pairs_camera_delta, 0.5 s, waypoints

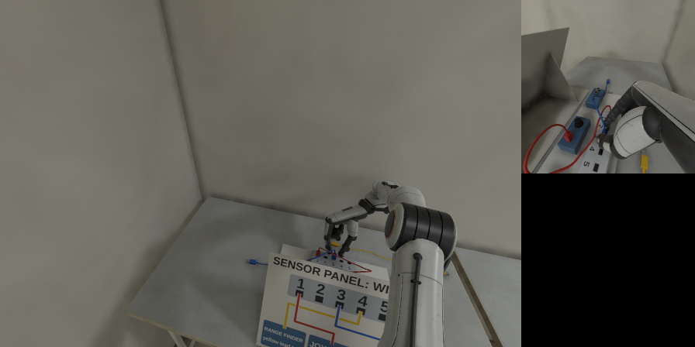R 290 297 832, -17 98 4, -96 -18 23, 6, tips 22 47 176, 22 87 179, 9 62 97, -14 58 88, -30 56 79. Base. Camera 815, 0 -81 -58

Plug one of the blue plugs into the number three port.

position x=+0 y=+0 z=+0 rotation rx=-0.1 ry=-0.1 rz=+0.0 grip=-6 thumb thumb_x=+0 thumb_y=+4 thumb_z=+0 index index_x=+1 index_y=-7 index_z=-1 middle middle_x=+0 middle_y=+0 middle_z=+8 ring ring_x=+0 ring_y=-2 ring_z=+6 little little_x=+0 little_y=+0 little_z=+6 | base forward=+0 left=+0 turn_left=+0.0
